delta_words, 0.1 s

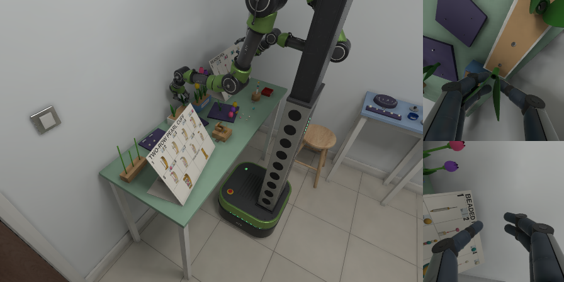R 183 599 1487, -84 18 52, -15 -98 9, 36, tips 0 -27 145, 12 26 147, -12 26 147. L -151 871 1296, 24 92 30, -97 20 15, 8, tips 0 13 145, 12 -15 147, -12 -10 145. Base. Camera 983, 2 68 73, 100 -3 0

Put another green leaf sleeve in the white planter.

R right 1 tipaway 0 close 1t500500500i500500500m500500500 L left 3 down 6 away 1 tipaway 0 close 8t500496499i500507498m500500500 B500500500
